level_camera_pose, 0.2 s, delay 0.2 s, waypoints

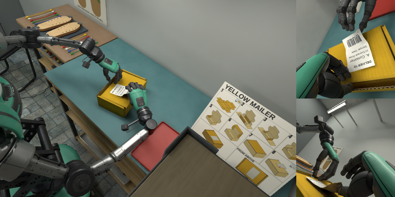R -27 695 620, -36 47 81, -18 -88 43, 22, tips 16 25 125, 21 62 126, 4 62 125, -13 63 121, -28 65 109. L -115 736 722, 4 100 -1, -100 4 9, 11, tips 15 -33 125, 21 -59 125, 4 -60 125, -12 -60 122, -28 -62 109. Base. Camera 826, 7 76 64, 100 -10 0
R493674405464547581482412543022t500500500i500500500m500500500r500500500l500500500 L471684430504600499400504509011t500500500i500500500m500500500r500500500l500500500 B500500500

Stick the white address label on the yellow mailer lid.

R497669398463547580481412543014t499509498l500498500 L471687431502600500400502508012t500499499i499500501
